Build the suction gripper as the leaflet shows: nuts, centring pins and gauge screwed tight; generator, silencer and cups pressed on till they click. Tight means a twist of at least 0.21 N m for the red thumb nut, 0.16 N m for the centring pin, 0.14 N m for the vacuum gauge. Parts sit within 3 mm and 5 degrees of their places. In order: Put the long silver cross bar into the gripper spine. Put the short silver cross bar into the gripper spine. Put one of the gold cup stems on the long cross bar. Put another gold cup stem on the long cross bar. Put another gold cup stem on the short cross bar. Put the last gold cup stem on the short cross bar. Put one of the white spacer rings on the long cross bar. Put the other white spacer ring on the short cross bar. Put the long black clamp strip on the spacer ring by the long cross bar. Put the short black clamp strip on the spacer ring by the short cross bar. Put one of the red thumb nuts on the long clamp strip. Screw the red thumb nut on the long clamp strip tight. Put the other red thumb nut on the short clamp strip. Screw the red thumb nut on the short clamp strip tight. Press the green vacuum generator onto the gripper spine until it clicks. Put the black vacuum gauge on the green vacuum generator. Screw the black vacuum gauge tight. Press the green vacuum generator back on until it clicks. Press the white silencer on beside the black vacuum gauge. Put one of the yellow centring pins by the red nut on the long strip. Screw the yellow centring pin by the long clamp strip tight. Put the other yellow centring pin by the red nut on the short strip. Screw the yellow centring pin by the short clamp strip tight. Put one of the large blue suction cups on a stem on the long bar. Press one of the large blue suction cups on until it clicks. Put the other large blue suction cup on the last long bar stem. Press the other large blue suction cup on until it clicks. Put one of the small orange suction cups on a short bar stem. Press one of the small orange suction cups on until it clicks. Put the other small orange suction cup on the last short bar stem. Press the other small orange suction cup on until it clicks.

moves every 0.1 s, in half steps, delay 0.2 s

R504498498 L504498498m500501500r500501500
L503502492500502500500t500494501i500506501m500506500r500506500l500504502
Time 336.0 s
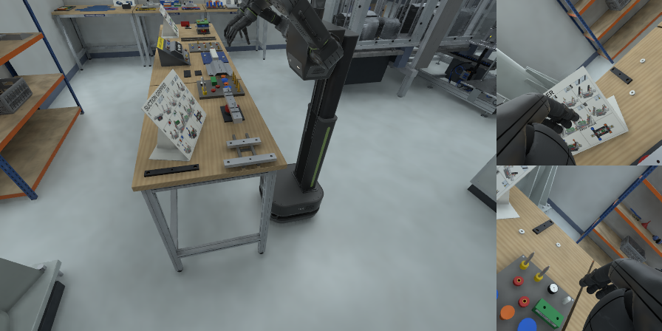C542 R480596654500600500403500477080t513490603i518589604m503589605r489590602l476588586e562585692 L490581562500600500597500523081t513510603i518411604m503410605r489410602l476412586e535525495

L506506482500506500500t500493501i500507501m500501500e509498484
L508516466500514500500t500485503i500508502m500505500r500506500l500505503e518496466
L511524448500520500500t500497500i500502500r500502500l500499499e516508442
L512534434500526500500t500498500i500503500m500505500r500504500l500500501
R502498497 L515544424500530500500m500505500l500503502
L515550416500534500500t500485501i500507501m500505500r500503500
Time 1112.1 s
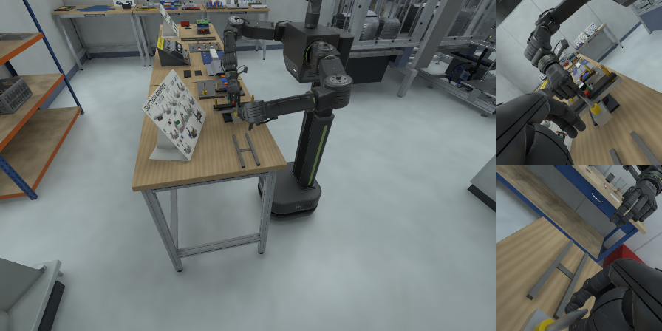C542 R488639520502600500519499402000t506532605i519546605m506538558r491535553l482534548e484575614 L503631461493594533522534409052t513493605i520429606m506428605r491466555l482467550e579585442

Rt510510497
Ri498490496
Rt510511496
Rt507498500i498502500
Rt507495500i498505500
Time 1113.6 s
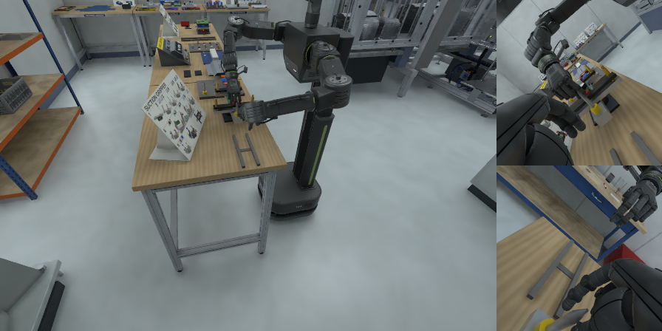C542 R488639520502600500519499402000t504533604i523545605m506538558r491535553l482534548e484575614 L503630461493594533522534409052t513493605i520429606m506428605r491466555l482467550e579585442

hold
Rt510506498i497493497
Rt510508497i496492496
Rt510508497
Rt510509497i497491496
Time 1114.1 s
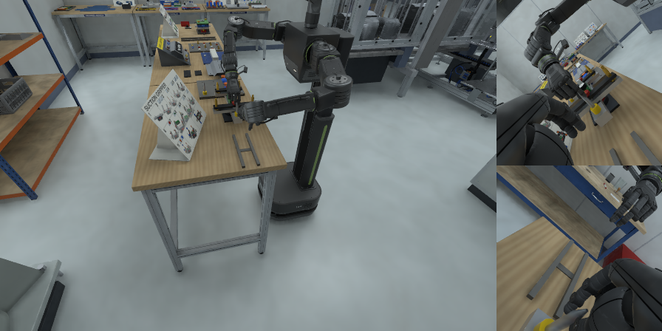C542 R488639520502600500519499402000t506533604i519546605m506538558r491535553l482534548e484575614 L503630461493594533522534409052t513493605i520429606m506428605r491466555l482467550e579585442

hold
Rt510511496
hold
Rt506497500i498504500
Rt506494500i498506500
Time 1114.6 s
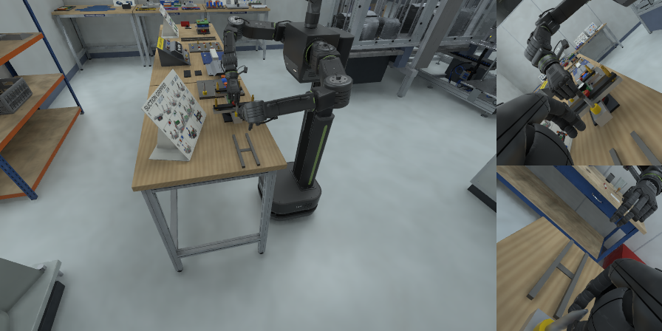C542 R488639520502600500519499402000t508531604i515547605m506538558r491535553l482534548e484575614 L503630461493594533522534409052t513493605i520429606m506428605r491466555l482467550e579585442

Rt504495500i499506500
Rt498498500i504503500
Rt491502500i508499500
Rt489505500i510495500
Rt493506500i507494500
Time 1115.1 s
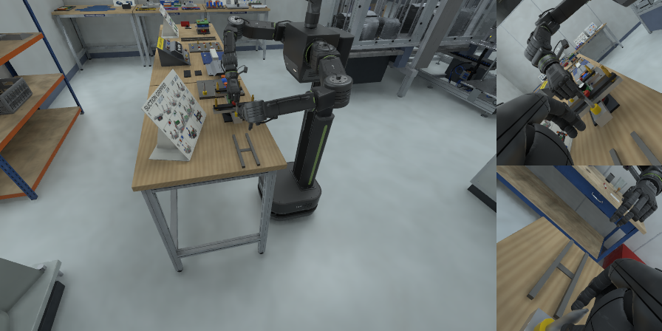C542 R489639520502600500519499402007t511525604i515553605m506538558r491535553l482534548e484575614 L503630461492594533522534409052t513493605i520429606m506428605r491466555l482467550e579585442

Rt500508500i502493499
Rt507510499i496490497
Rt510511498i494489496
Rt510506499i495493498
hold
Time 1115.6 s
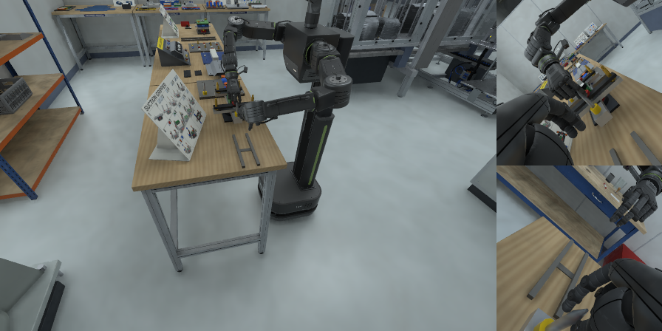C542 R488639520502600500519499402000t505534605i522545605m506538558r491535553l482534548e484575614 L503630461493594533522534409052t513493605i520429606m506428605r491466555l482467550e579585442

hold
Rt510507498i497492497
Rt510508497i497492496
Rt510509497i497491496
Rt510510496
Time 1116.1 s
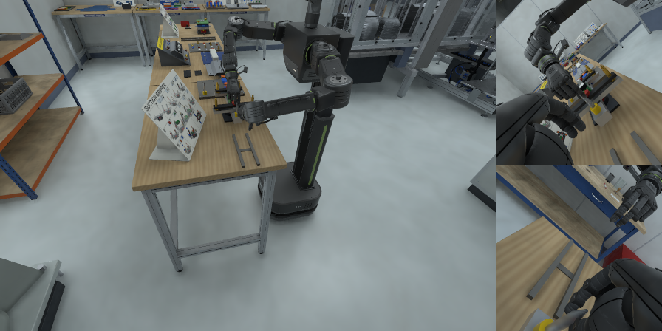C542 R488639520502600500519499402000t506532605i518546606m506538558r491535553l482534548e484575614 L503630461493594533522534409052t513493605i520429606m506428605r491466555l482467550e579585442

Rt510511496i499490496
hold
Rt506498500i498503500
Rt506495500i498506500
Rt506495500i499506500
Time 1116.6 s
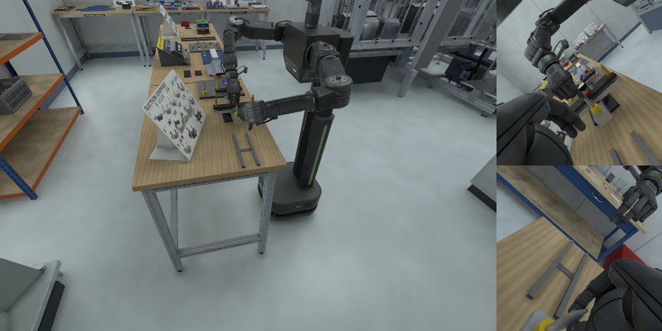C542 R488639520502600500519499402000t508530604i514547605m506538558r491535553l482534548e484575614 L503631461493594533522534409052t513493605i520429606m506428605r491466555l482467550e579585442

Rt500497500i502504500
Rt493500500i507500500
Rt489504500i510496500
Rt490506500i509494500
Rt497507500i504493499
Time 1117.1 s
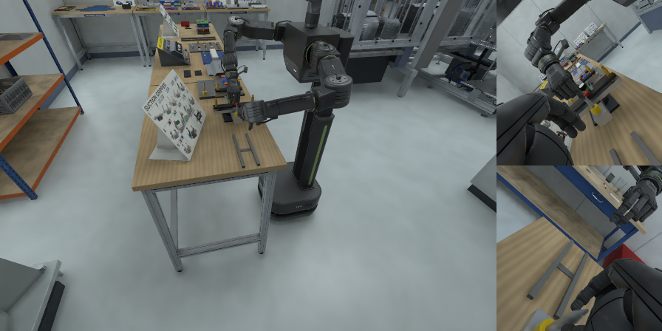C542 R489639520502600500519499402007t509526604i517553605m506538558r491535553l482534548e484575614 L503630461492594533522534409052t513493605i520429606m506428605r491466555l482467550e579585442

Rt504509499i498491498
Rt509511499i494489497
Rt511507500i495492498
Rt510506499
Ri497493497
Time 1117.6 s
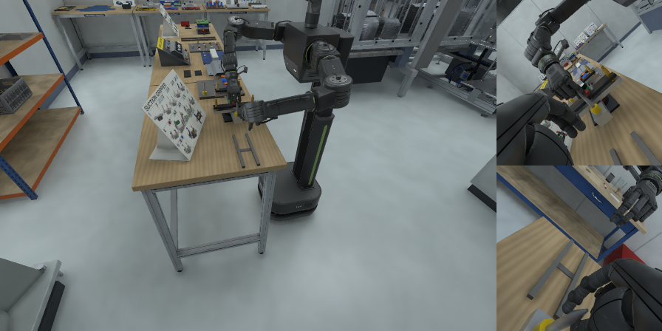C542 R488639520502600500519499402000t505534605i521545605m506538558r491535553l482534548e484575614 L503630461493594533522534409052t513493605i520429606m506428605r491466555l482467550e579585442

Ri497493496
Rt510508497i496492496
R502500504
Rt511509496i497491496
Rt510510496
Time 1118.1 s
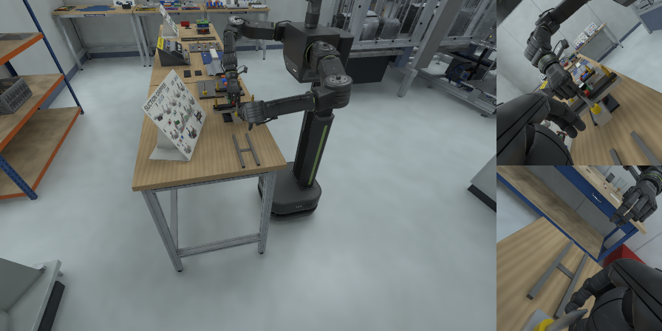C542 R488639520502600500519499402000t506532605i518547605m506538558r491535553l482534548e484575614 L503630461493594533522534409052t513493605i520429606m506428605r491466555l482467550e579585442

Rt510511496
Rt506499500i498502500
Rt506496500i498504500
Rt506494500i499506500
Rt502496500
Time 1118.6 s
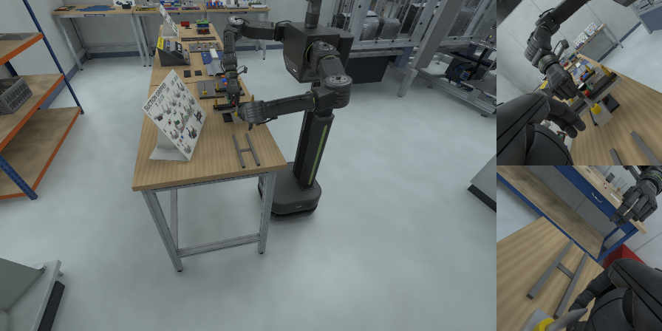C542 R488639520502600500519499402001t509530604i514549605m506538558r491535553l482534548e484575614 L502631461493594533522534409052t513493605i520429606m506428605r491466555l482467550e579585442

Rt495499500i505502500
Rt490503500i509498500
Rt489506500i510495500
Rt493507500i506494500
Rt501508500i500492499
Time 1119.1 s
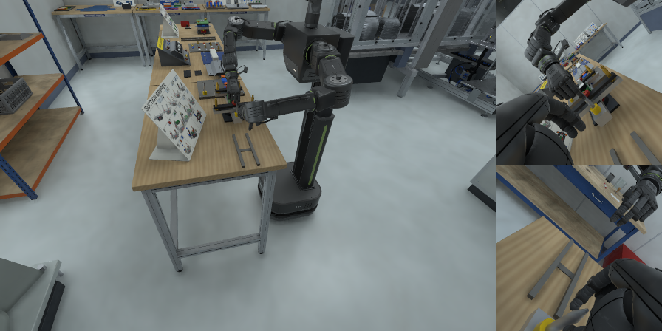C542 R488639520502600500519499402006t507527604i520552605m506538558r491535553l482534548e484575614 L503630461493594533522534409052t513493605i520429606m506428605r491466555l482467550e579585442

Rt508510499i495489497
Rt510511498i494488496
Rt510506499i496493497
Ri497493497
Rt510506498i497493497
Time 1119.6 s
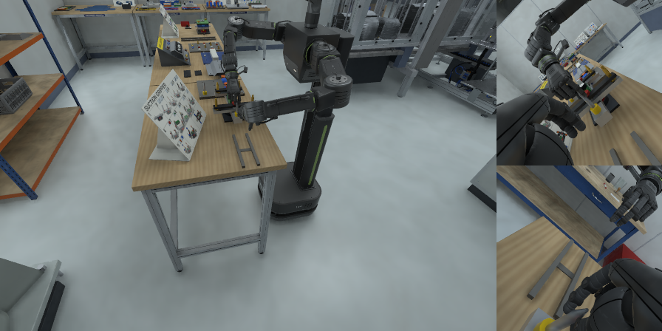C542 R488639520502600500519499402000t505534604i520546605m506538558r491535553l482534548e484575614 L503630461493594533522534409052t513493605i520429606m506428605r491466555l482467550e579585442

Rt510507498i497492497
Rt511508497i497492496
Ri497491496
Rt510510497
Rt510510496i499490496
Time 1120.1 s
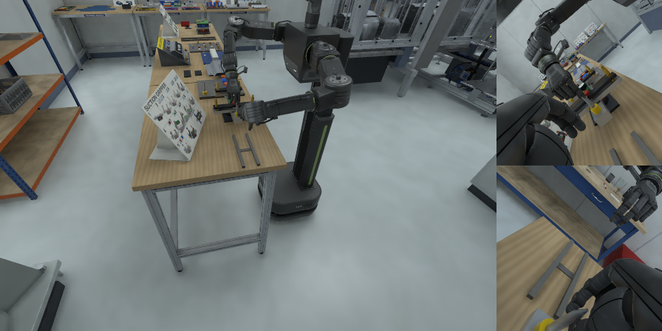C542 R488639520502600500519499402000t507532604i517547605m506538558r491535553l482534548e484575614 L503630461493594533522534409052t513493605i520429606m506428605r491466555l482467550e579585442

Rt509511496
Rt506497500i499503500
Rt506494500i498506500
Rt505494500
Rt499497500i503503500
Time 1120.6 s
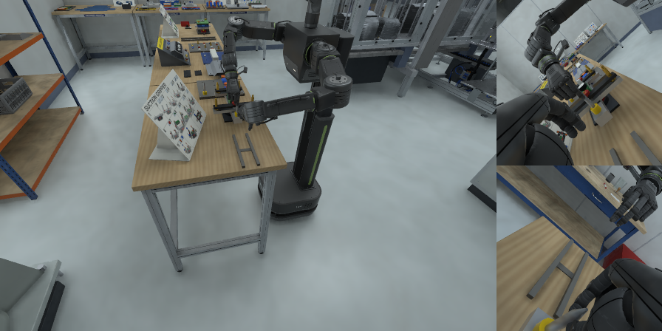C542 R488639520502600500519499402002t510529604i514549605m506538558r491535553l482534548e484575614 L502631461493594533522534409052t513493605i520429606m506428605r491466555l482467550e579585442

Rt492501500i508499500
Rt489505500i511496500
Rt491507500i508494500
Rt498508500i502493499
Rt505510499i496491498
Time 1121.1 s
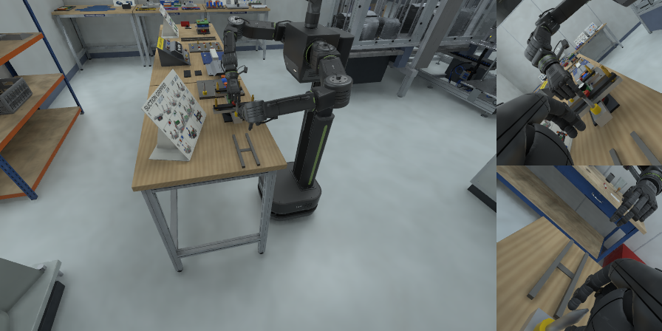C542 R488639520502600500519499402004t505528605i522551605m506538558r491535553l482534548e484575614 L503630461493594533522534409052t513493605i520429606m506428605r491466555l482467550e579585442

Rt510511499i494489497
Rt510506499i495492498
Ri497493498
Rt510506498i497493497
Rt510507498i497492496
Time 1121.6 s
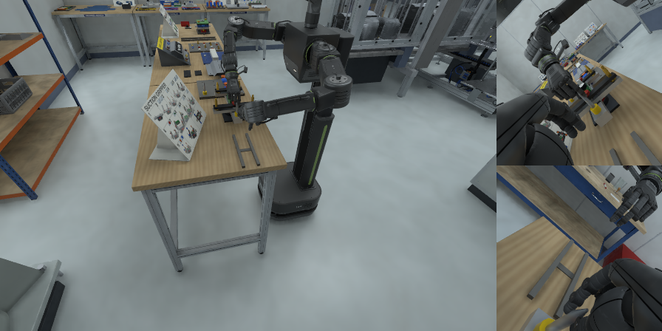C542 R488639520502600500519499402000t505534605i520546606m506538558r491535553l482534548e484575614 L503630461492594533522534409052t513493605i520429606m506428605r491466555l482467550e579585442

Rt510508497
Rt510509497i497491496
hold
Rt510510496
hold
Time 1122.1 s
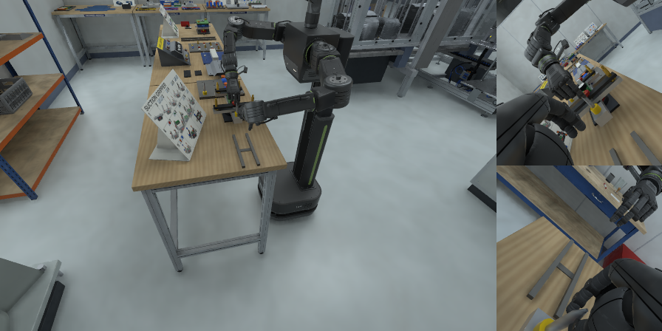C542 R488639520502600500519499402000t507532604i516547605m506538558r491535553l482534548e484575614 L503630461493594533522534409052t513493605i520429606m506428605r491466555l482467550e579585442

Rt507498500i498502500
Rt506495500i498505500
Rt506494501i498506500
Rt501497500i501504500
Rt494499500i506501500
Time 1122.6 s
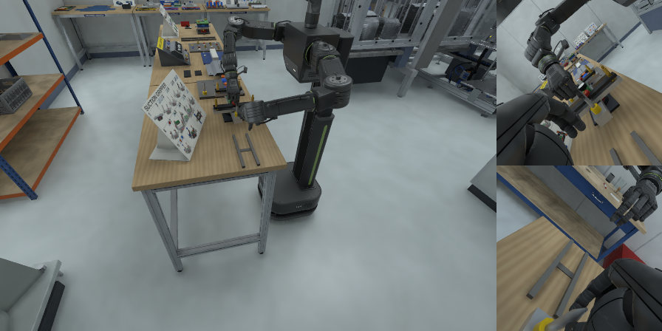C542 R488639520502600500519499402004t512527604i513551605m506538558r491535553l482534548e484575614 L502630461493594533522534409052t513493605i520429606m506428605r491466555l482467550e579585442

Rt490503500i510497500
Rt489505500i510495500
Rt495507500i505494499
Rt502509499i498491498
Rt509511499i495489497
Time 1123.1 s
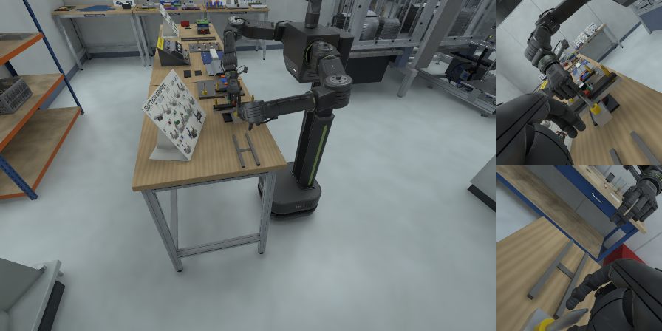C542 R488639520502600500519499402003t503528605i524550606m506538558r491535553l482534548e484575614 L503631461493594533522534409052t513493605i520429606m506428605r491466555l482467550e579585442

Rt510511498i495489497
Rt510506499i496493498
Ri496493497
Rt510506498
Rt510507497i496492496
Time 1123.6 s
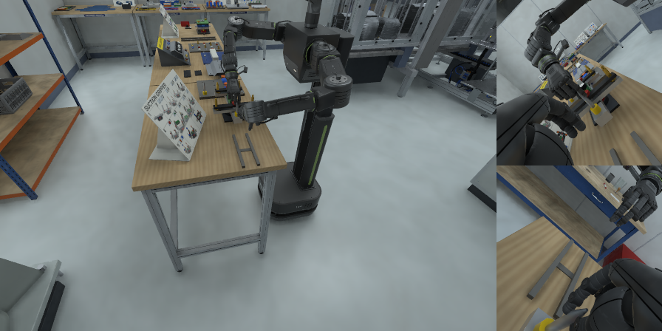C542 R488639520502600500519499402000t506534605i521545605m506538558r491535553l482534548e484575614 L503630461493594533522534409052t513493605i520429606m506428605r491466555l482467550e579585442

Rt510508497
Rt510509497
Rt510510497i498490496
hold
hold
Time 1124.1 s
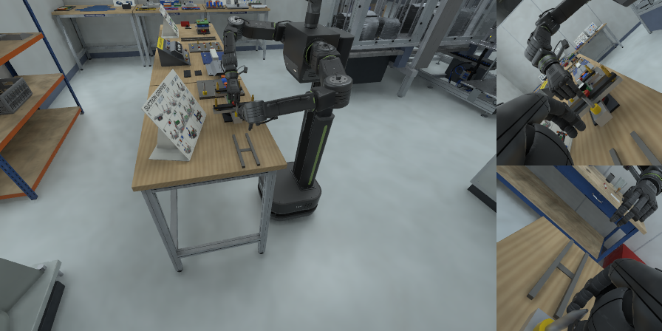C542 R488639520502600500519499402000t507532604i517547605m506538558r491535553l482534548e484575614 L503630461493594533522534409052t513493605i520429606m506428605r491466555l482467550e579585442

Rt506497500i498504500
Rt506494500i499506500
Rt504495500
Rt498498500i504503500
Rt491502500i508499500
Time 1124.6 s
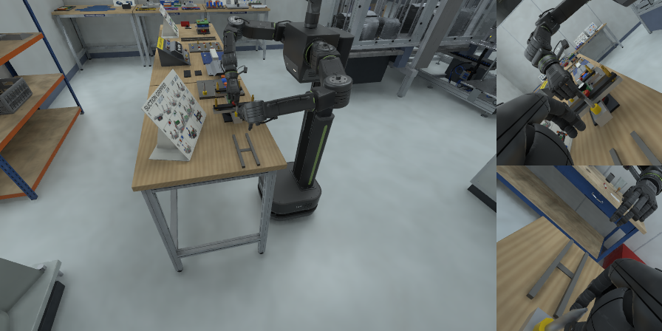C542 R488639520502600500519499402005t513527605i513551605m506538558r491535553l482534548e484575614 L503630461493594533522534409052t513493605i520429606m506428605r491466555l482467550e579585442

Rt489505500i510496500
Rt492506500i507494500
Rt499508500i501493499
Rt507510499i496490498
Rt510511498i494488496
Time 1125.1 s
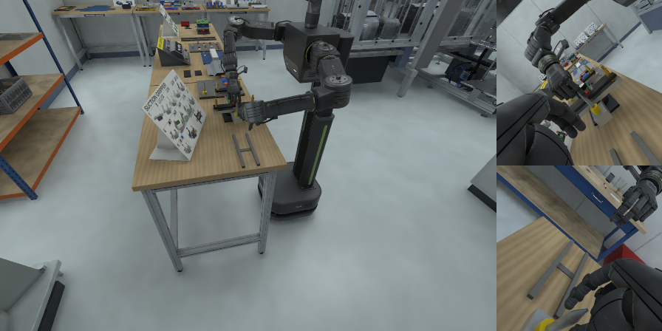C542 R488639520502600500519499402001t502530605i524549605m506538558r491535553l482534548e484575614 L503630461493594533522534409052t513493605i520429606m506428605r491466555l482467550e579585442

Rt510506499i496492498
Ri497493497
Rt510506498i497493497
Ri497492496
Rt510508497
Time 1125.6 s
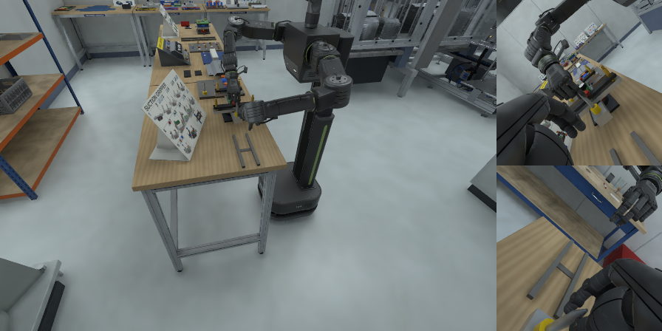C542 R488639520502600500519499402000t506533605i520546606m506538558r491535553l482534548e484575614 L503630461493594533522534409052t513493605i520429606m506428605r491466555l482467550e579585442

Rt510509497i497491496
hold
Rt510510496
hold
Rt507509497i500491497
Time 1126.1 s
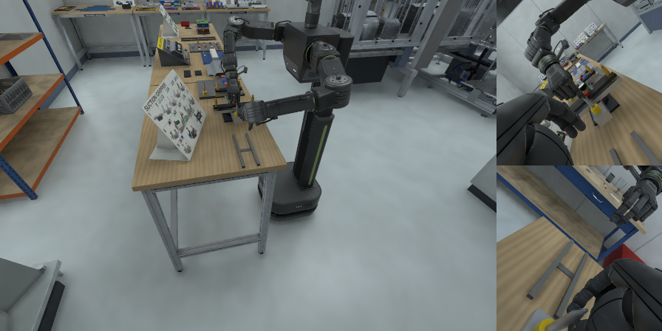C542 R488639520502600500519499402000t507532604i515547605m506538558r491535553l482534548e484575614 L503630461493594533522534409052t513493605i520429606m506428605r491466555l482467550e579585442

Rt507501499i499498499
Rt507495501i498505500
Rt506494501i498506500
hold
Rt500498500i500503500
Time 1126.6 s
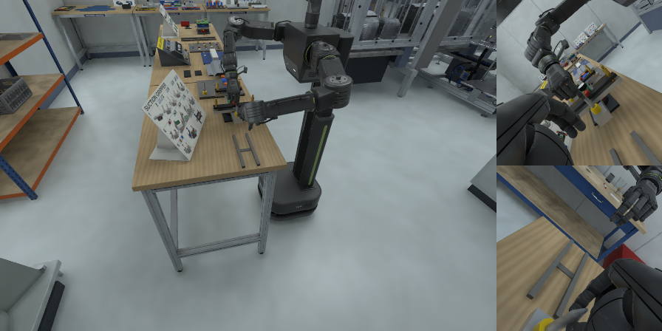C542 R488639520502600500519499402004t512528605i514550605m506538558r491535553l482534548e484575614 L503630461493594533522534409052t513493605i520429606m506428605r491466555l482467550e579585442

R502500501t498499500i501501500
Rt499500500i500501500
Ri499500500m500500501
Ri499500500m500499503r500499502l501499502
Rr500498503
Rt500498500i500502500m499499503
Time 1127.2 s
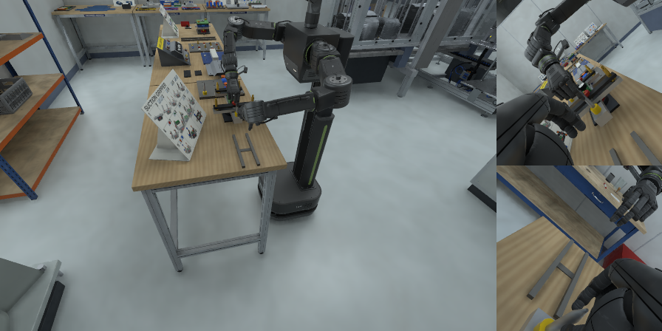C542 R488640520502600500519499402008t513525605i513554605m506538559r491535553l482534548e484575614 L503630461493594533522534409052t513493605i520429606m506428605r491466555l482467550e579585442

hold
R500500503
hold
R500502503
hold
hold
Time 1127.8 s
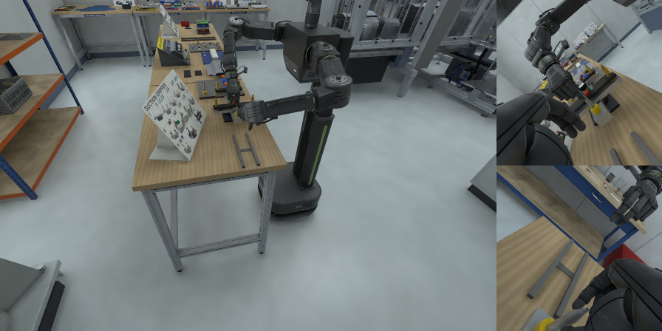C542 R488640520502600500519499402010t512523605i513556605m505537562r491533556l482533550e484575614 L503630461493594533522534409052t513493605i520429606m506428605r491466555l482467550e579585442

R503500502
hold
R503500502
R503500502
hold
R502502504
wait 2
R502500501
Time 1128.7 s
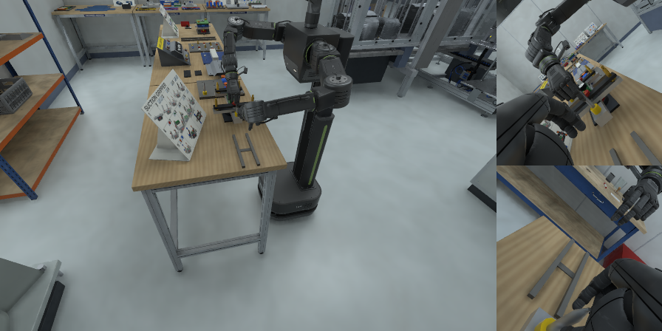C542 R488640520502600500519499402010t512523605i513556605m505537562r491533556l482533550e484575614 L503630461493594533522534409052t513493605i520429606m506428605r491466555l482467550e579585442

hold
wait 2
R502498504
R502496504
hold
R503494502
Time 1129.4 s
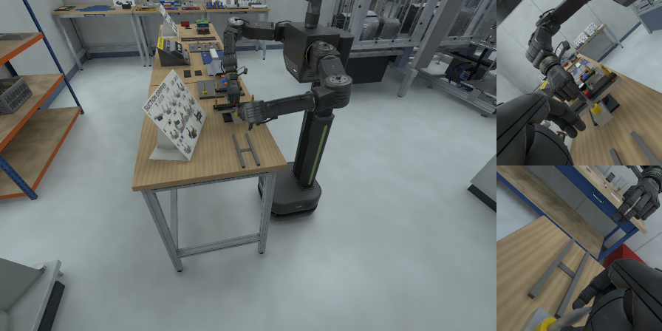C542 R488641520502600500519499402010t512523605i513556605m505537562r491533556l482533550e484575614 L503630461493594533522534409052t513493605i520429606m506428605r491466555l482467550e579585442

R503494502
R503492502
hold
hold
hold
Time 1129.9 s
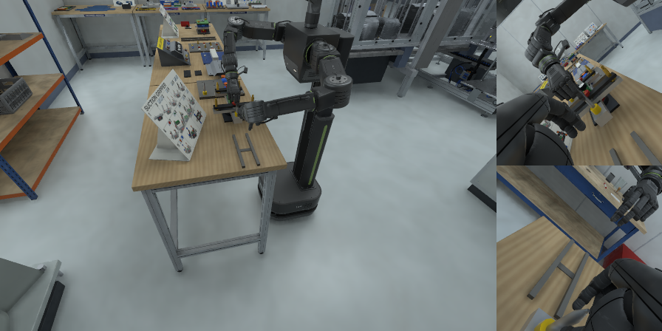C542 R489640520502600500519499402010t512523605i513556605m505537562r491533556l482533550e484575614 L503630461493594533522534409052t513493605i520429606m506428605r491466555l482467550e579585442

Rt500505500i500497500
Rt500507500i500495500
Ri500495500
Rt500507499i500494500
R502498501t500501499i500494500
Ri501494500
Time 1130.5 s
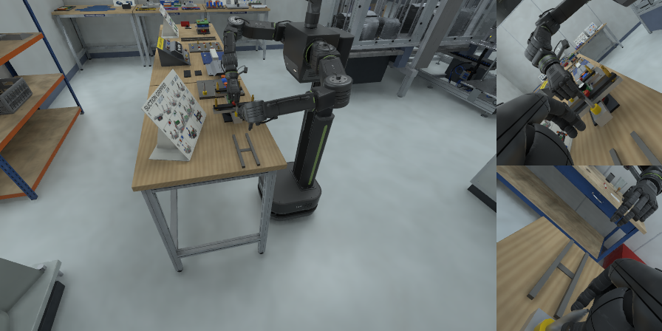C542 R489640520502600500519499402003t512528605i513551606m505537562r491533556l482533550e484575614 L503630461493594533522534409052t513493605i520429606m506428605r491466555l482467550e579585442

Rt501506498i501496498
Rt501512497i501492497m501500498r500501498l500500499
Rt502518495i502488494m501500497r500500497l500500498
R502498504
Rm500500497r500500498l501500498
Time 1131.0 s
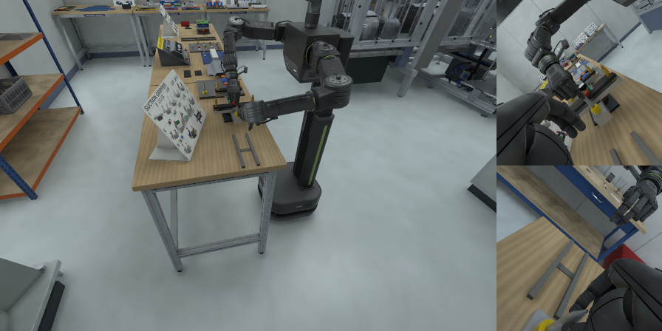C542 R488640520502600500519499402001t512528605i513548605m505537561r491534554l482533549e484575614 L503630461493594533522534409052t513493605i520429606m506428605r491466555l482467550e579585442

Ri502487495m500500497r500500498l501500498
Rr500500498
Rm500500497r500500498l500500498
hold
Rm500500498r500500498l500500498
Rm500500498r500501498
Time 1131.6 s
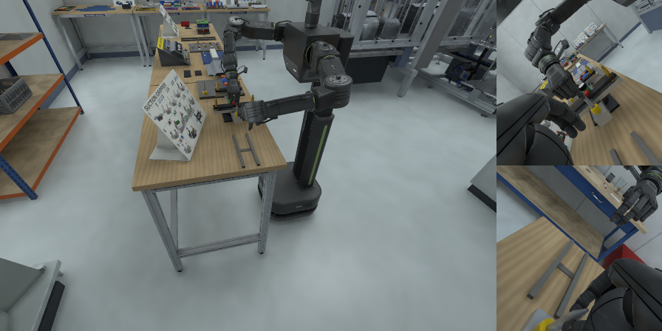C542 R488639520502600500519499402001t512529605i513548605m506537556r492534550l482533545e484575614 L503630461493594533522534409052t513493605i520429606m506428605r491466555l482467550e579585442

hold
hold
Rm500501498r500501498l500501499
hold
hold
hold
hold
R502498504
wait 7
Rt501508498i501493498r500501500
Rt500499500i500499500r500500499
Ri500501500r500499500
Rt500498500i500501500r500499500
Rt500498500i500502500
hold
